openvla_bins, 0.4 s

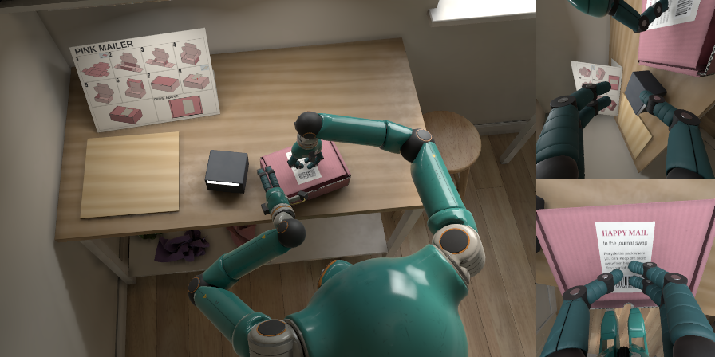R 112 -44 1559, 1 41 91, 93 -34 14, 7, tips 0 -12 144, 12 12 145, -12 12 145. L -5 6 1441, -26 -55 79, 17 78 60, 40, tips 0 29 146, 12 -28 147, -12 -28 147. Base. Camera 2286, -3 -44 -90

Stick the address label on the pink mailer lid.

127 130 142 128 128 128 0 128 126 130 128 130 130 128 131 130 128 128 128 128 128 128 80 128 128 128 128 128 128 128 128 128 128 128 128
